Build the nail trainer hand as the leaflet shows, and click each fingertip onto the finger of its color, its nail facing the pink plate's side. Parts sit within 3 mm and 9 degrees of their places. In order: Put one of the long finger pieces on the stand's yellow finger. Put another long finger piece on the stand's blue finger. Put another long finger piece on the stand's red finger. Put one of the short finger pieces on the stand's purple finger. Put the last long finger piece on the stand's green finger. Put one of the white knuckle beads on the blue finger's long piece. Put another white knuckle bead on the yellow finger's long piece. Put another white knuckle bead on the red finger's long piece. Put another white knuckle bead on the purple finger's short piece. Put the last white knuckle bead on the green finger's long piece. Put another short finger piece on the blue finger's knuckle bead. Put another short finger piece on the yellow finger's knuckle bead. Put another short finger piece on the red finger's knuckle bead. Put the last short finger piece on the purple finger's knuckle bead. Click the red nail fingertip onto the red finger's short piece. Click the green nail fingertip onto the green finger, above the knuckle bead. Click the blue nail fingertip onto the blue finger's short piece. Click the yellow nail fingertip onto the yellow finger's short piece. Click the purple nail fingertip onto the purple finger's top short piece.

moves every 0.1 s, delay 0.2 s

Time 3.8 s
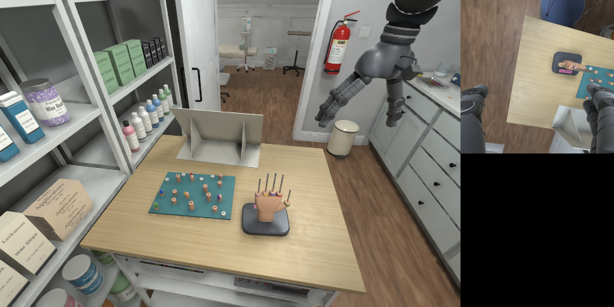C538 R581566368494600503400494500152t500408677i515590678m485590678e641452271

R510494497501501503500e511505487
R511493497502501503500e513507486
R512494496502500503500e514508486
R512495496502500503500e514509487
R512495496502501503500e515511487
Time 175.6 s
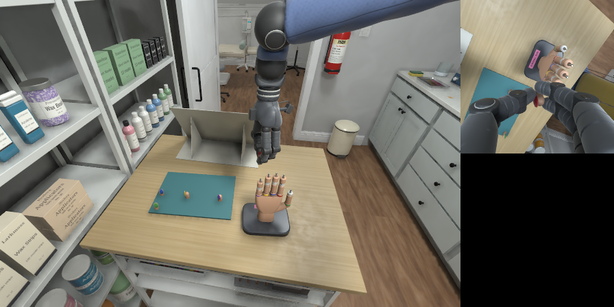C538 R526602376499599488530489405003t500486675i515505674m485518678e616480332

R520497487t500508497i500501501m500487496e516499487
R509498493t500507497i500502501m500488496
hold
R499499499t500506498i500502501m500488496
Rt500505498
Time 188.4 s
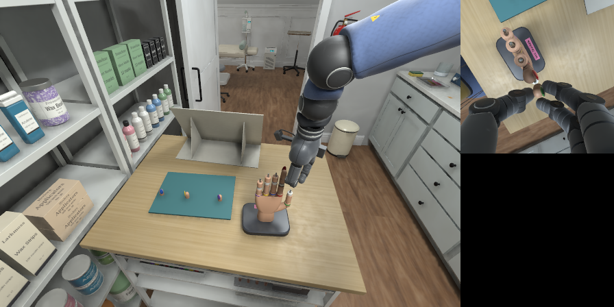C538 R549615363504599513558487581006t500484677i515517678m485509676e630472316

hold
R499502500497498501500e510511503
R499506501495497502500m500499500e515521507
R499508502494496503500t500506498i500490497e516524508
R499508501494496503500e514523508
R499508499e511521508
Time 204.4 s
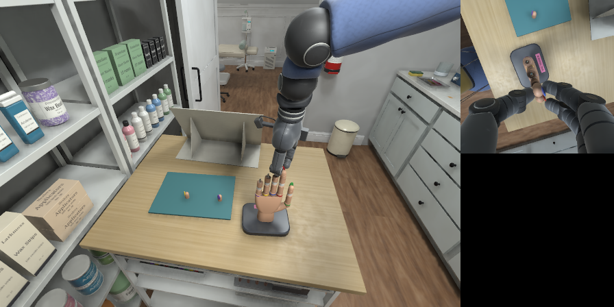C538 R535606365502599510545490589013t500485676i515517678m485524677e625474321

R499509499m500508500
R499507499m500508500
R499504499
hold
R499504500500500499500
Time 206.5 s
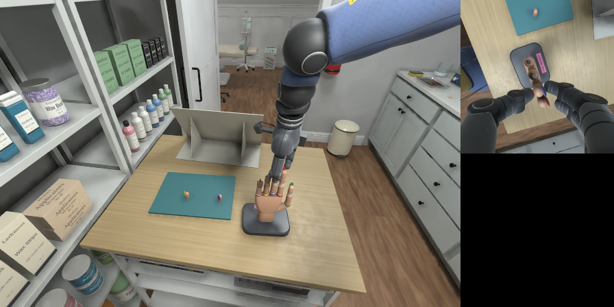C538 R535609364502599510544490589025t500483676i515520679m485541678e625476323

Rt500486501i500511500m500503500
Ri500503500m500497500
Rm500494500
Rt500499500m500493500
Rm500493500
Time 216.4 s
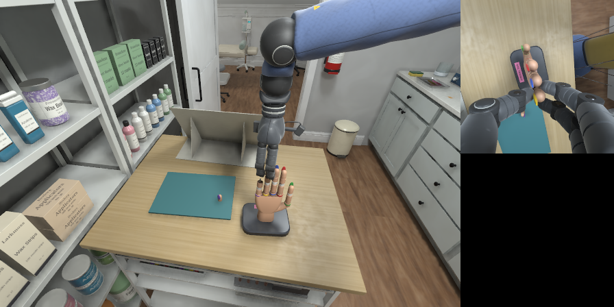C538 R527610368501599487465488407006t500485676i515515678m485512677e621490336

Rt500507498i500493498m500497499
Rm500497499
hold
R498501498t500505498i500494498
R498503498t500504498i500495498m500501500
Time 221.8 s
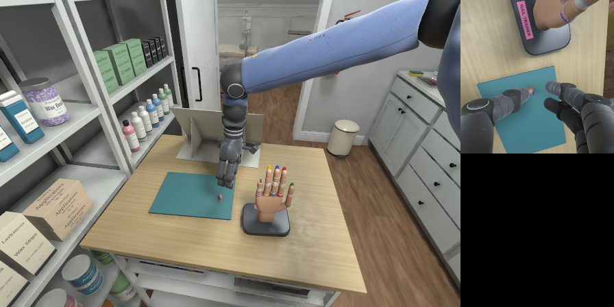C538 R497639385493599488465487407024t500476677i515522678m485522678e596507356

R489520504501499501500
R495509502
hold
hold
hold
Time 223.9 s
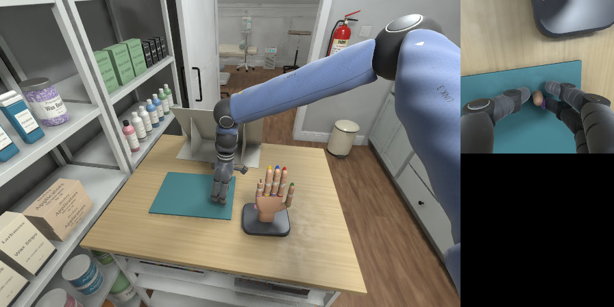C538 R491664389492599489472487405020t500478677i515521678m485521678e587525364

Rt500504500i500496500m500495500
Rt500501500i500496501m500501500
Rt500503499i500499500m500497499
Rt500509496i500496498m500493497
R499497499t500514494i500493496m500488495
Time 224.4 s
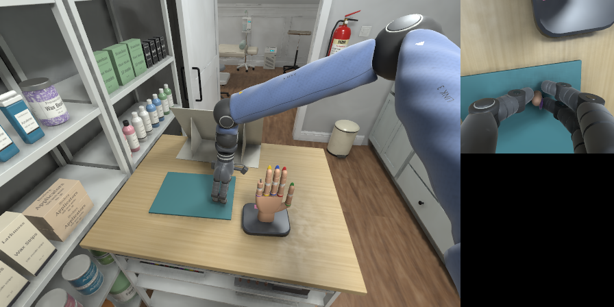C538 R491664389492599489472487405012t500483677i515515678m485518679e587525364

R499489498t500512495
R500477498500501500500t500511495m500486495
R501463497500508500500i500498499
R503454495500518500500t500511495i500498499m500484494e518479489
R505452495500530500500i500498500e524483488
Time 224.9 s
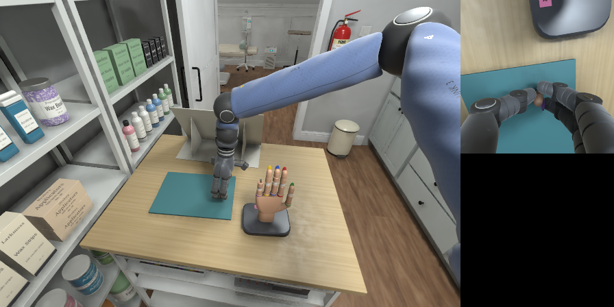C538 R491657388492599490470488405004t500487675i515509674m485519678e588522363

R506456494499540500500e531499490
R508463493499544500500
R509469491499544500500
R509472490499544500500t500509496i500501500e522496490
R510475489499543500500e518494490
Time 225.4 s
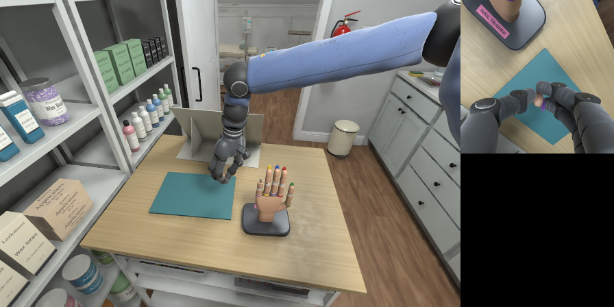C538 R495633386487599497417487445003t500487675i515507674m485519678e603515357

R510476489500543499500t500509497m500485495e516493491
R511476488500543499500e512494492
R511476487500543500500e510492492
R513478487499543500500t500509496e509491492
R515477486499543500500t500507497i500501501m500488496e508489492
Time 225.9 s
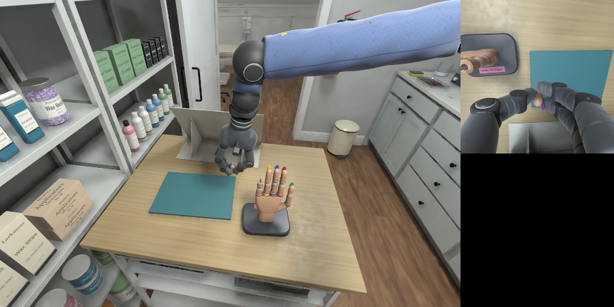C538 R501619381489599508404487525004t500487676i515508674m485519679e613511351

R517478484499543500500i500502501e508488491
R520479481500540499500t500506498e508479487
R524481478500535499500i500502501m500489496e508464478
R524483477499528499500t500505498m500488496e511463475
R520488481499517500500e511473478
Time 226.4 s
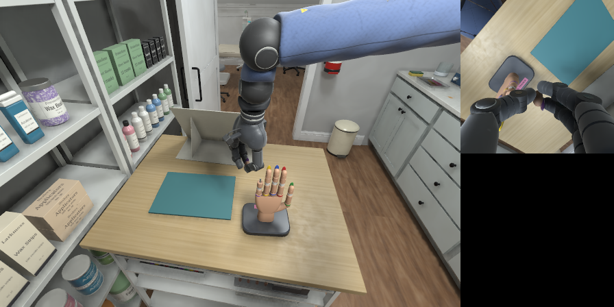C538 R512608372497599514451486586005t500486676i515509675m485519679e617503345

R514495488499507500500t500505498i500501500m500489496e509483484
R506498494t500505498i500502500m500490496e505492492
hold
Ri500501500m500489496
Rt500507497i500499500m500488496
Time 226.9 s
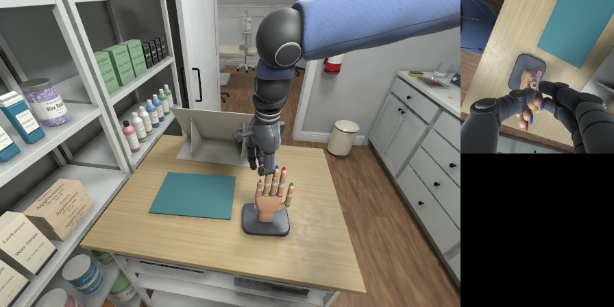C538 R520605365500599514472487595006t500486676i515511676m485518678e622488335

Rt500509496i500498499m500487495
Ri500497499
R499498498
Rm500486495
hold
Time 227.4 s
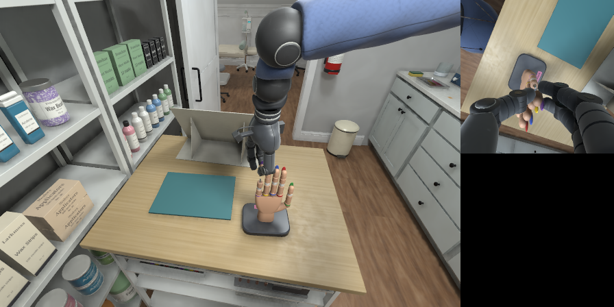C538 R520605365500599513472487595005t500486676i515510675m485518678e621488335

hold
R498503499497500498500e493498502
R497506500495500496500e485494505
R496507500494499496500e482493506
R497508500494500496500e484494505
R499509499496500497500e490500505
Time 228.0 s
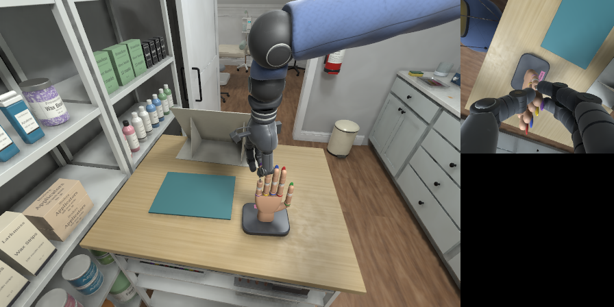C538 R520606365504600508471493595005t500486676i515509675m485518678e617486336

R500509499e499504504
R501509498e502507504
R499508498
R498508499
R498508499
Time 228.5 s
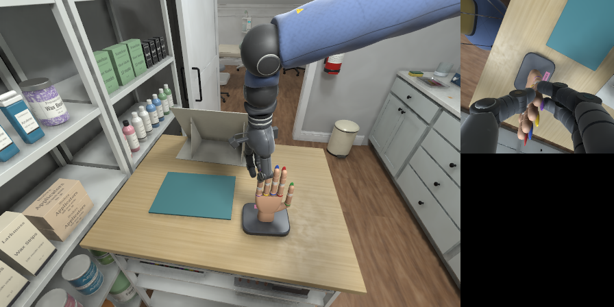C538 R520612365507600503471499596005t500486676i515509675m485518678e612485339

R499509498
R499508498
R499506499
hold
R499503498t500509497i500499500m500485494
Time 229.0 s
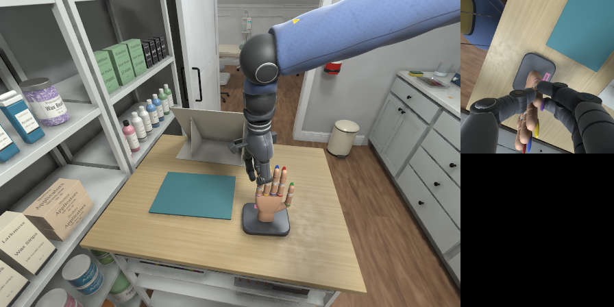C538 R520616366507600504471499596004t500487676i515509675m485518678e612488341

Ri500498500m500484494
hold
Rm500485495
hold
R499499498
R499496498t500507497i500501500m500486495
hold
R499497498t500506498i500502500m500487495
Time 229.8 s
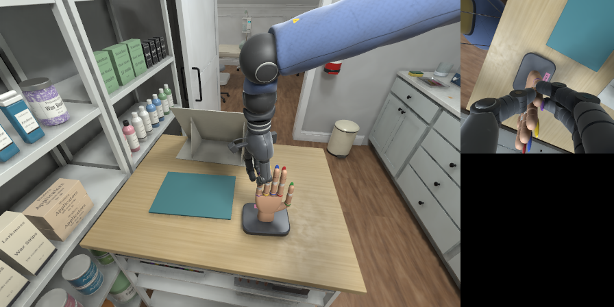C538 R520615365507600503471499596004t500487676i515507675m485518678e612488341

hold
Rm500486495
Rt500505498m500489496
Rt500502499m500496499
Rt500499500m500501500
Rt500498500i500502500m500502500
R499498499t500496499i500504500m500503499
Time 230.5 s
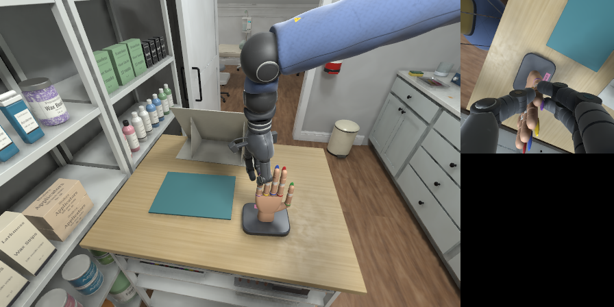C538 R520615365507600503470499596006t500486676i515509675m485519679e612488340

Rt500495499i500505500m500503499
Rt500487500i500514502m500511499
Rt500481501i500521503m500516500
Ri500519502m500511500
hold
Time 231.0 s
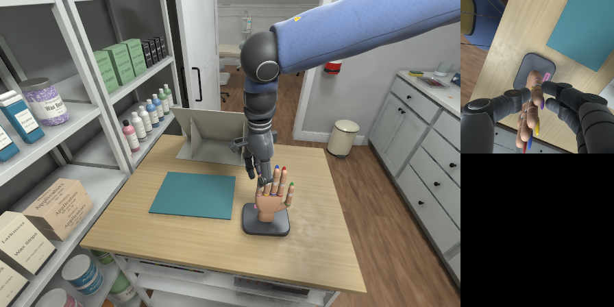C538 R520615365507600503470499596025t500475676i515519676m485527678e612488340

Ri500506501
hold
R499497499
R500489499
R501479499e507489490
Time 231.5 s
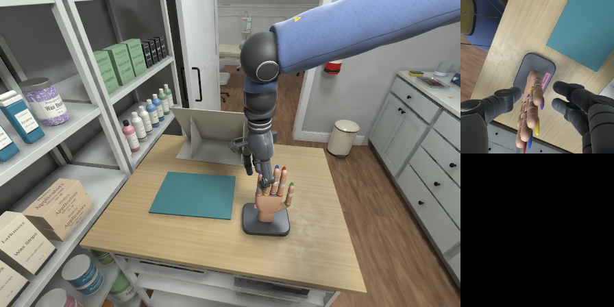C538 R520615365507600503470499596050t500463677i515535678m485536678e612488340

R505466500501500501500e514484482
R511455501501500502500e524482474
R522450501501500503500e536485467
R530450502501500504500e543490463
R534457503501500504500e541496464
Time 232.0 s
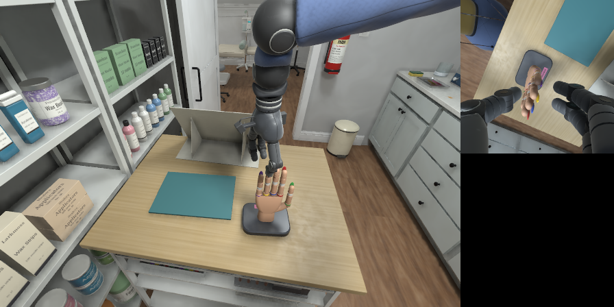C538 R525598366504600505470497595050t500463677i515535678m485536678e618481332

R533467504500500503500e535498468
R526480503500500501500e522494474
R518490502e510489480
R508495500e504492488
R502497499e502498496
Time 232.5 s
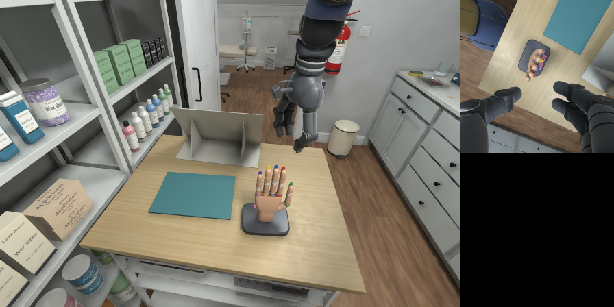C538 R541580368498600506471493595050t500463677i515535678m485536678e637476313

hold
hold
hold
hold
R497504497500488500500
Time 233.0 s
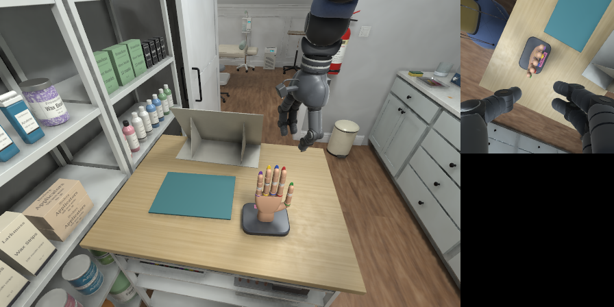C538 R543580369498600506471494595050t500463677i515535678m485536678e638474310

R495509496501474500500
R496510497501464500500e506506500
R498509497501458500500e506504498
R498506497501455500500e507505498
R498505497501455501500e507505498
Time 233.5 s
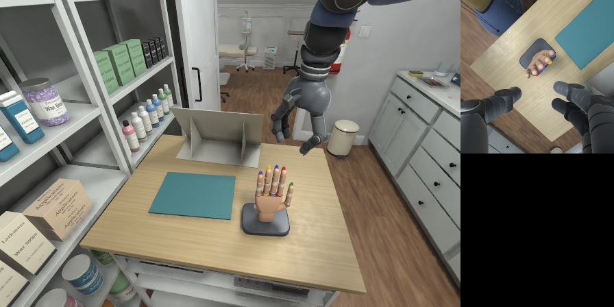C538 R542584368496600506433493574050t500463677i515535678m485536678e639475310

R498505498501455501500e506505498
R499505499501455501500e504504500
R498505499501456501500e502503501
R498505499501456501500e500502502
R498505499500456501500e497501503
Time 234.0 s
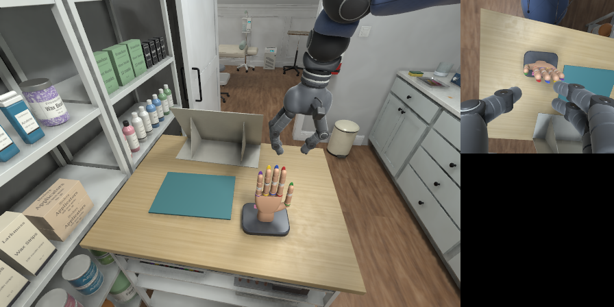C538 R542588367491600501400491496050t500463677i515535678m485536678e641476310

R498504498500456501500e495499504
R498504499501456501500e493497505
R498505499500457501500e490496506
R498506499500457501500e487495507
R497505499500457501500e486497509
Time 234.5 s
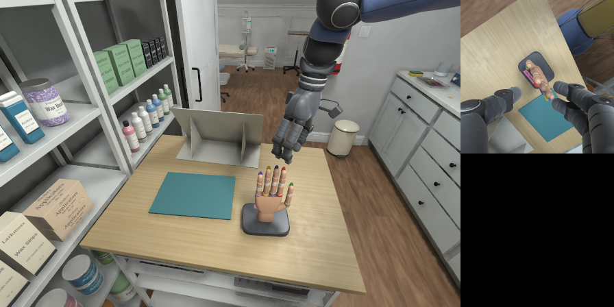C538 R541591367491599494438489422050t500463677i515535678m485536678e637475311

R497506498500457500500e491507515
R498508498499458500500
R499509498499464500500
R498509498500472500500
R498506498500484500500
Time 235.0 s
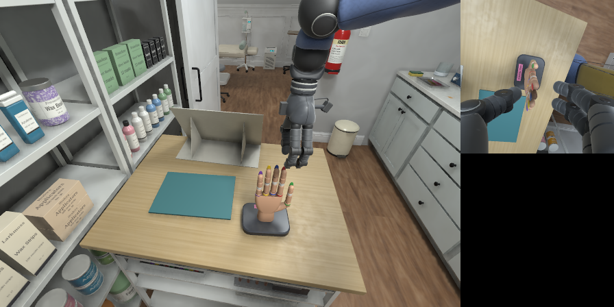C538 R541595367498599487514487402050t500463677i515535678m485536678e630474317

hold
hold
hold
hold
hold
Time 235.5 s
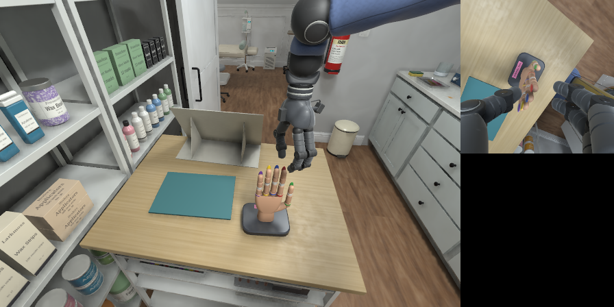C538 R541598367500599486533487407050t500463677i515535678m485536678e627473320

R498499499
R498499499
hold
hold
R499507499e505512507
R499515500e509524514
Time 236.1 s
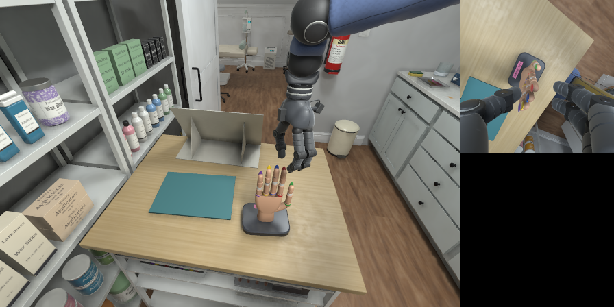C538 R541598367500599487533487407050t500463677i515535678m485536678e627473320

R500518500e508523513
R499517499
R498513498
R498508498
R498505498
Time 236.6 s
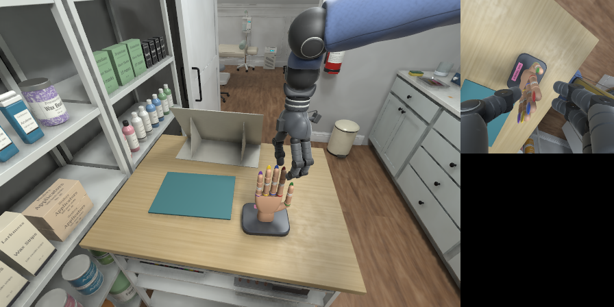C538 R541606367500599486533487407050t500463677i515535678m485536678e629481324

R499504499
hold
R499499499
hold
hold
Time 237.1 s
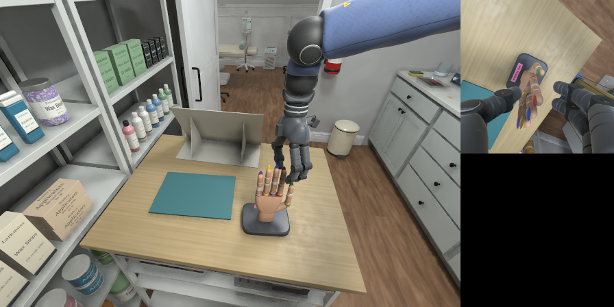C538 R541609367500599486533487407050t500463677i515535678m485536678e629483326

Rt500509500m500494501
Rt500507502m500495502
Rt500507502
Rt500508501m500494501
Rt500510499m500493500
Rt500511498m500492500
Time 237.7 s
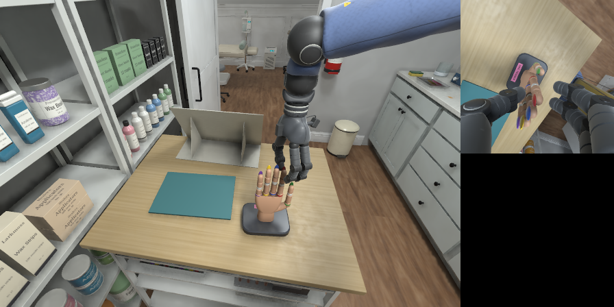C538 R541609367500599487533487406041t500470678i515535678m485531680e629483326

Rt500508498m500492499
Rm500492499
Rm500492499
Rt500504500m500494499
Rt500505500m500495499
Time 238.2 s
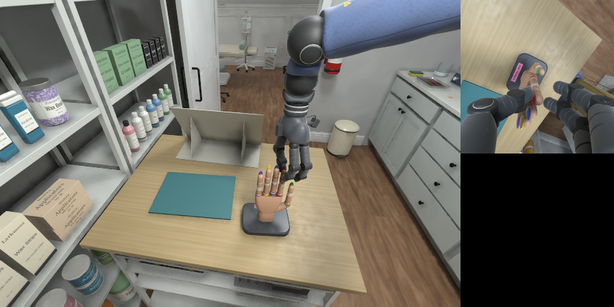C538 R541609367500599487533487406023t500482677i515535678m485520679e629483326

Rt500506499m500492498
R499499499500501500500t500506498m500490496
R499499498500504500500t500506497m500489496
R499499498500507500500t500506496
R499499498500509500500
R499499498500509500500
